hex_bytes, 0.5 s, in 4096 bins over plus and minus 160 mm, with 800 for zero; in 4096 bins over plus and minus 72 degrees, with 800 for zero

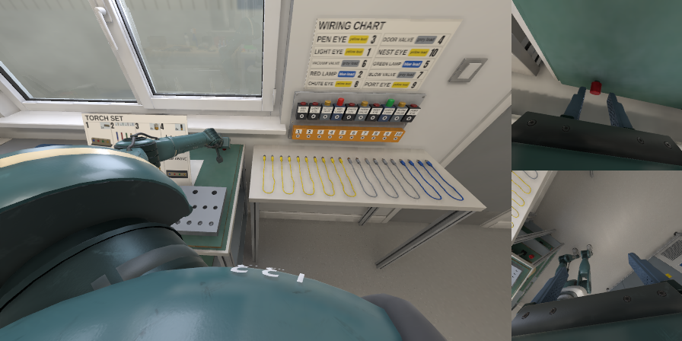R 481 84 -10, 0 100 0, 79 0 -61, 110. L -175 533 734, 2 71 70, -100 0 3, 40. Base. Head 38 44. Camera 583, 0 70 72, 100 0 0

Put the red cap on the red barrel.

8008008008008008000007FA7FC8FA81F7FA81DA31800800800800800
